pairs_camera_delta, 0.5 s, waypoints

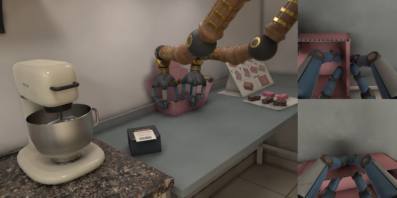R 239 24 1486, -8 98 15, -99 -9 5, 2, tips 0 -10 177, 9 0 178, -1 12 177, -13 0 178. L 93 33 1455, 8 96 28, -7 28 -96, 26, tips 0 20 178, 27 -2 175, 2 -26 175, -17 3 178. Base. Camera 1351, -8 -96 -27

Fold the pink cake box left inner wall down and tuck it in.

R: position x=+0 y=+4 z=+1 rotation rx=+0.1 ry=+0.1 rz=+0.0 grip=-2 thumb thumb_x=-1 thumb_y=+22 thumb_z=-15 index index_x=-39 index_y=+1 index_z=-35 middle middle_x=+11 middle_y=-17 middle_z=-11 ring ring_x=+21 ring_y=-11 ring_z=-14 | L: position x=-1 y=-1 z=+0 rotation rx=+2.2 ry=+0.4 rz=-2.4 grip=-1 thumb thumb_x=+0 thumb_y=-2 thumb_z=-1 index index_x=+1 index_y=+1 index_z=+1 middle middle_x=-1 middle_y=-1 middle_z=+1 ring ring_x=+5 ring_y=-3 ring_z=-3 | base forward=+0 left=+0 turn_left=+0.0
